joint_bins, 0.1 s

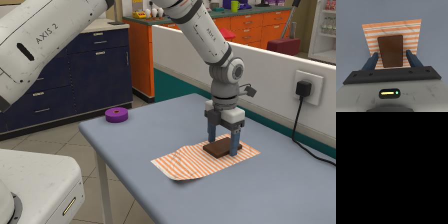R joints -51 50 88 0 41 6, 443 476 19, 0 1 -100, 71 -71 -1, 80. Torso joints 536. Camera 463 -297 464, -20 89 -41, 98 21 -2

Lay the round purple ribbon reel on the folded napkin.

127 125 129 128 130 129 186 128
